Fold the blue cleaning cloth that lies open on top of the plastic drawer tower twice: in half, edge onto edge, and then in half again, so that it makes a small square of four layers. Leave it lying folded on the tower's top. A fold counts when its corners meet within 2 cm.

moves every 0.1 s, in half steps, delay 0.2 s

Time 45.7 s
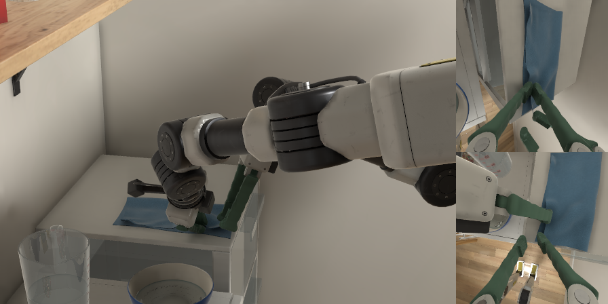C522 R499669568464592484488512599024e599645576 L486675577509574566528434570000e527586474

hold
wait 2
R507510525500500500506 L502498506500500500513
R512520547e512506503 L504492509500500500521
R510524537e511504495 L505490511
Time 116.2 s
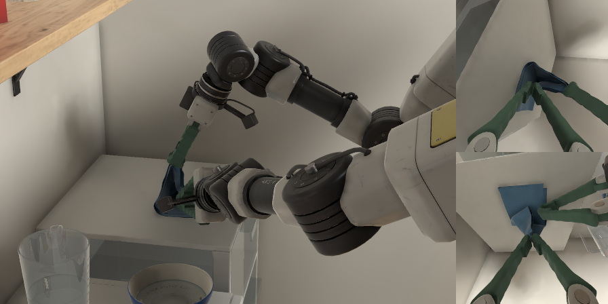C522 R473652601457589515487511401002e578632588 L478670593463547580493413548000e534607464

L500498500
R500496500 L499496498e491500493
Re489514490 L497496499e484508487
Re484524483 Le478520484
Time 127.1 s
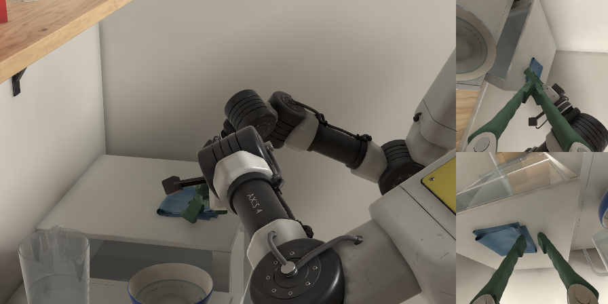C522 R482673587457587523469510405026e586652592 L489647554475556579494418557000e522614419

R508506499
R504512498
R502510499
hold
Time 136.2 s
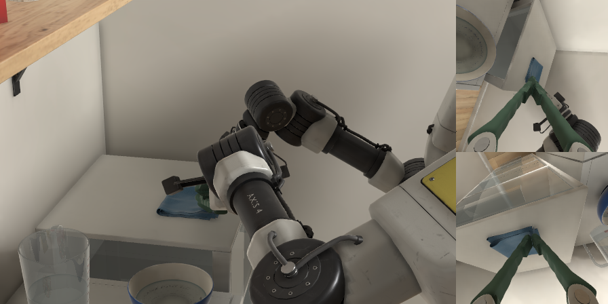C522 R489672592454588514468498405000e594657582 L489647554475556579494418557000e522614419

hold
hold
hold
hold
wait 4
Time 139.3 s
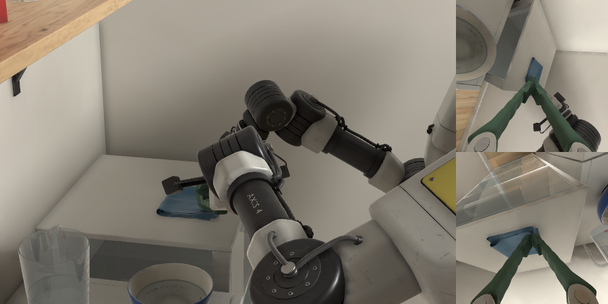C522 R489672592454588514468498405000e594657582 L489647554475556579494418557000e522614419

hold
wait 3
R501500497
R500502496500500500512
hold
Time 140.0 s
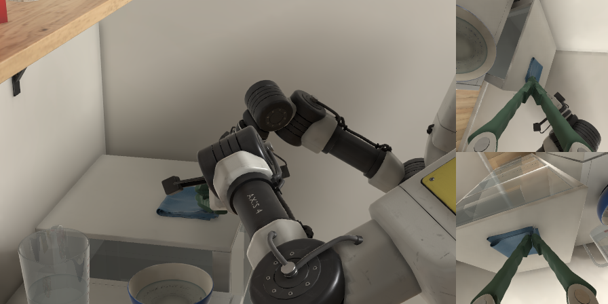C522 R489672592454588514468498405000e594657582 L489647554475556579494418557000e522614419

hold
hold
hold
hold
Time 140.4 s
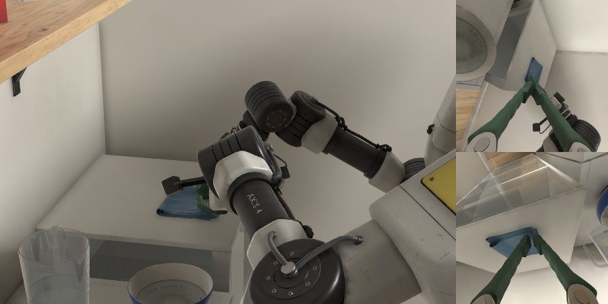C522 R489672591454588514468498405011e594657582 L489647554475556579494418557000e522614419

R499500498500498500505
R499502492
R498502486500500500500
R499502483
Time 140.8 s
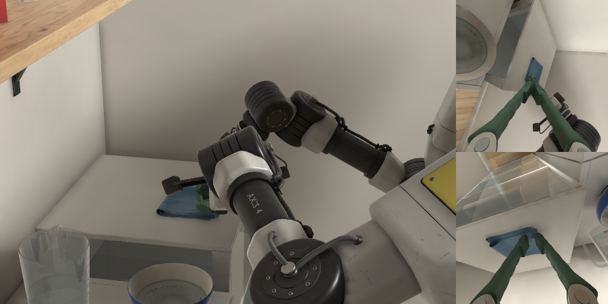C522 R488672591454588513469498405018e594657581 L489647554475556579494418557000e522614419

R500502485
R500504485
R501504487500500500503
R500502489
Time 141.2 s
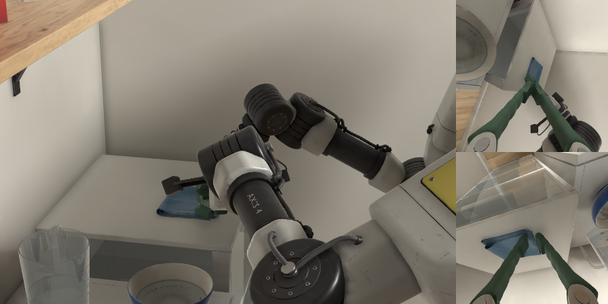C522 R488673588454588513469498405017e594657582 L489647554475556579494418557000e522614419

R498500490500500500504
R499494492
R499484498500500500525
R499476507
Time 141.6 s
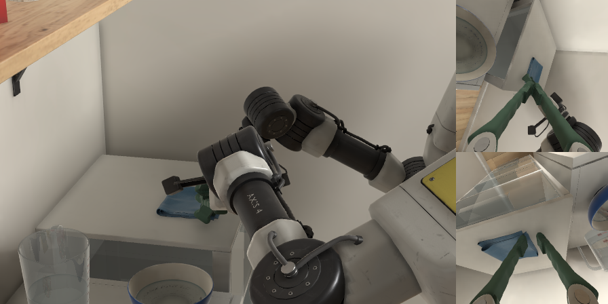C522 R488673585454588514469498405021e594657583 L489647554475556579494418557000e522614419

R498472516500500500537
R498474520
R499480522
R500490515
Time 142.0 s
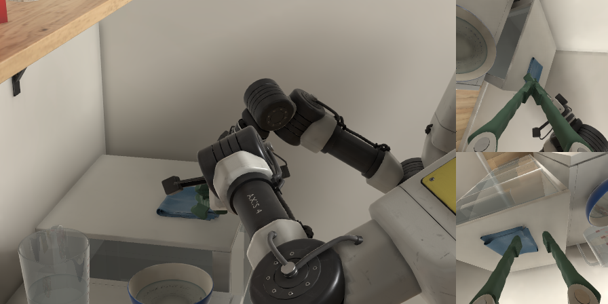C522 R488669587454588513469498405056e592656580 L489647554475556579494418557000e522614419

R500496504
hold
hold
R496508495500500500474
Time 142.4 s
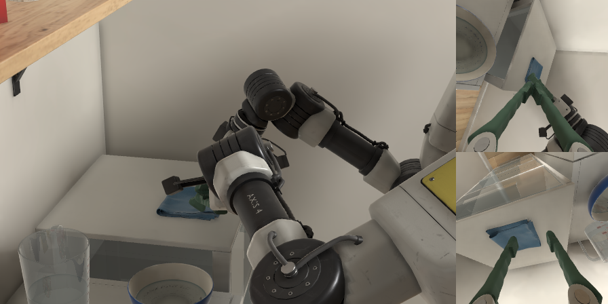C522 R488666590454588513469498405066e590655578 L489647554475556579494418557000e522614419

R493514488500500500460
R492518486500500500460
R493522488500500500460
R497528493
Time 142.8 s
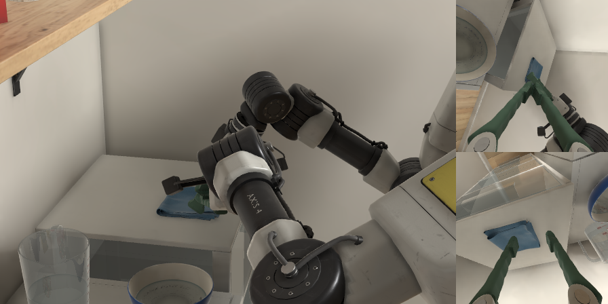C522 R487668588454588514469498405054e590655580 L489647554475556579494418557000e522614419

R500526496
R506506498
R510488498
R515488494
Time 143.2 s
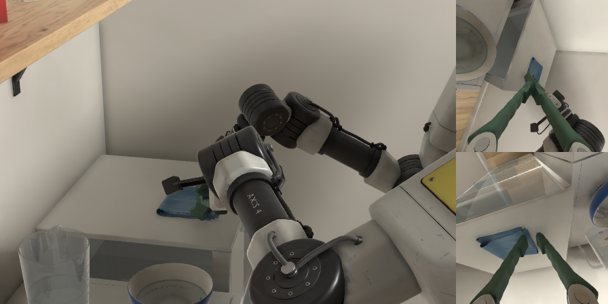C522 R486673587454588514469499405020e592656583 L489647554475556579494418557000e522614419

R515498494
R510512498
R504522500
R503516501
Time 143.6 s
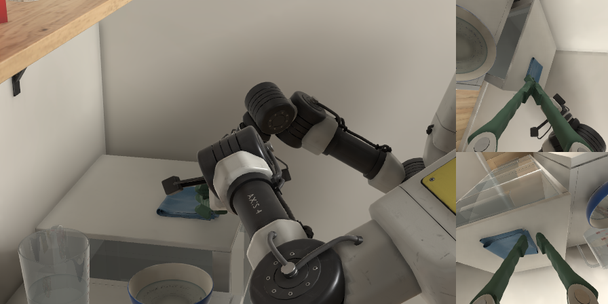C522 R489671586454588514469498405020e594657581 L489647554475556579494418557000e522614419

R500502500
R500486500
R501470502503500501514
R498452510514500503500e482492523
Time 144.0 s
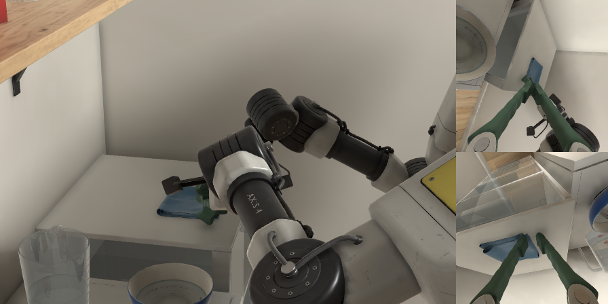C522 R490674586454588514469498405020e595657583 L489647554475556579494418557000e522614419

R495438519524502505530e476488556
R495434535519506514500e487488560
R495432548510510524521
R499434557506510528500
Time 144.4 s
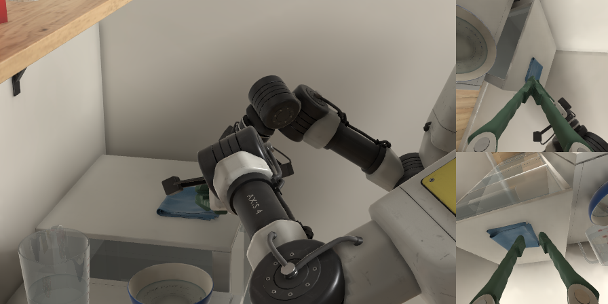C522 R489664588452585522468507405039e592656588 L489647554475556579494418557000e522614419

R504442564505510526507
R503456557505508522500
R503470547505504517500
R502484525503502512500
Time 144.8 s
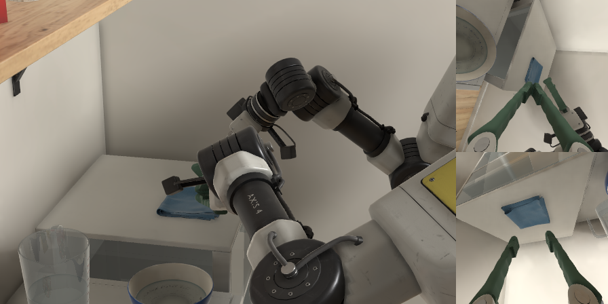C522 R489650600439573532460506409064e594654602 L489647554475556579494418557000e522614419

R501494508
hold
hold
L500500500500500500540
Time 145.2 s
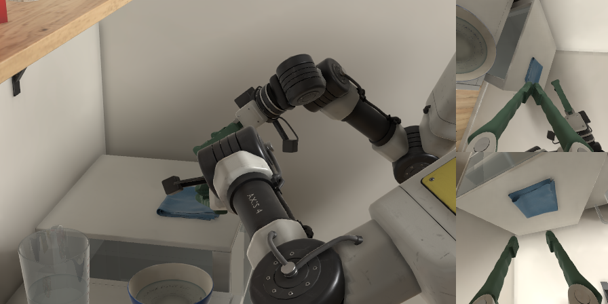C522 R489645607433566535457504410064e598652611 L489647554475556579494418557000e522614419

L500500500500500500540
L500500500500500500540
L500500500500500500540
L500500500500500500540
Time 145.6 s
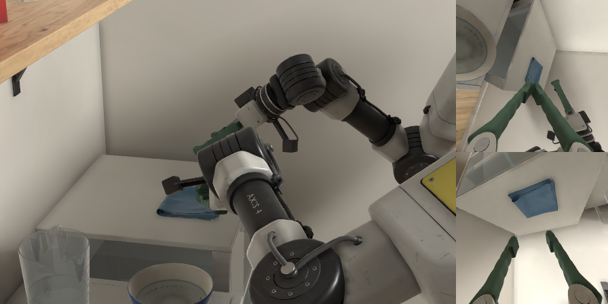C522 R489645606433566535457504410064e598652611 L489647554475556579494418557004e522614419

L500500500500500500530
hold
hold
hold
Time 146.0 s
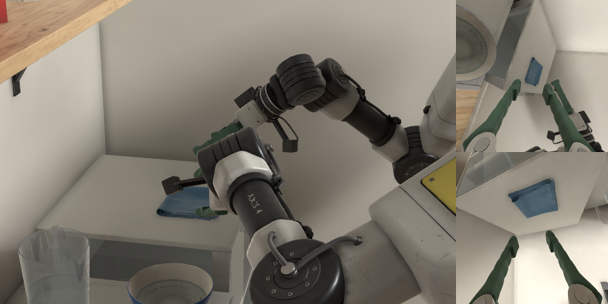C522 R489645606433566535457504410064e598652611 L489647554475556579494418557058e522614419

hold
hold
hold
hold
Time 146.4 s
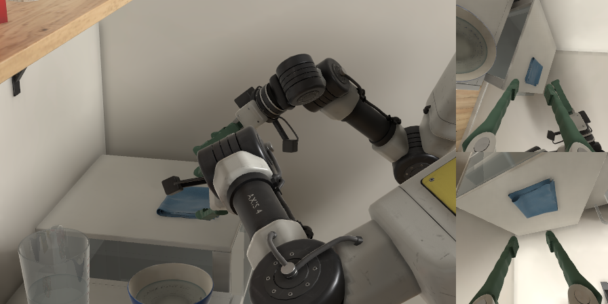C522 R489645606433566535457504410064e598652611 L489647554475556579494418557060e522614419

hold
hold
hold
hold
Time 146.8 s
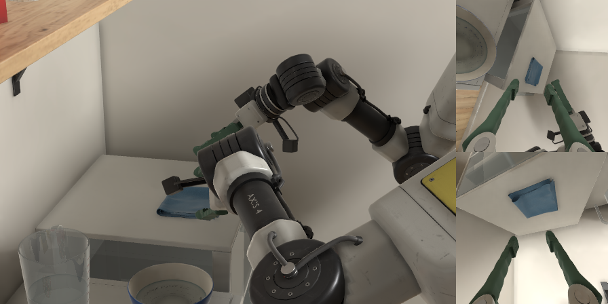C522 R489645606433566535457504410064e598652611 L489647554475556579494418557060e522614419

done
